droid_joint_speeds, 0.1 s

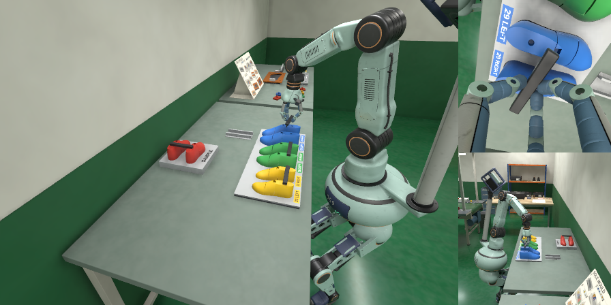R joints 74 -3 121 14 59 -36, 111 -328 132, 1 0 -100, 71 -70 0, 12, tips 0 -19 146, 8 8 143, -8 8 143. Torso joints 120. Base. Camera 695 571 598, -25 -81 -54, -95 30 -1

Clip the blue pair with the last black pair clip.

[0.01, 0.02, 0.19, 0.04, -0.18, -0.37, 1.00, 0.000, 0.000, 0.000, 0.000, 0.000, 0.000, 0.000, 0.000, 0.000, 0.000, 0.000, 0.000, 0.00]
